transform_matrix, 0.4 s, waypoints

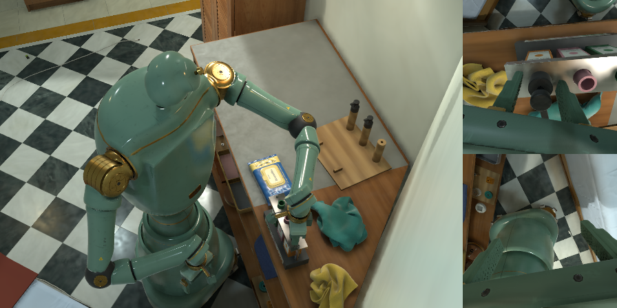R 300 -170 764, 0 0 -100, 0 -100 0, 110. L 504 81 947, -1 0 -100, -62 78 1, 48. Base. Camera 873 -654 2423, -39 46 -79, 77 63 -2
right matrix: 1.000 0.000 -0.001 0.300 0.000 -1.000 0.000 -0.170 -0.001 0.000 -1.000 0.764; gripper: 0.110
left matrix: -0.781 -0.625 -0.009 0.504 -0.625 0.781 0.001 0.081 0.006 0.007 -1.000 0.947; gripper: 0.048
base: 0.000 0.000 0.000

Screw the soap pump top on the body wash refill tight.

left matrix: -0.691 -0.723 0.001 0.504 -0.723 0.691 0.003 0.081 -0.003 0.001 -1.000 0.952; gripper: 0.061
